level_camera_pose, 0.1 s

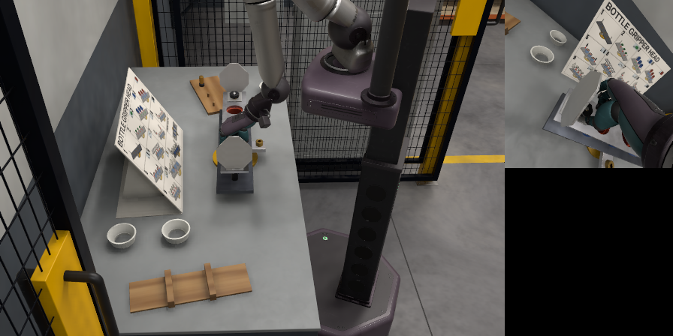R -50 883 1142, 0 100 0, -100 0 2, 8, tips 2 31 124, 29 64 126, 6 45 70, -10 42 62, -22 41 56. Base. Camera 1033, 0 63 77, 100 0 0
R487721536500600500400500502008t500500500i500500500m500500500r500500500l500500500 B500500500

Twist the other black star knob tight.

R488721536500600500400500502000t511505498i491492497m500500499
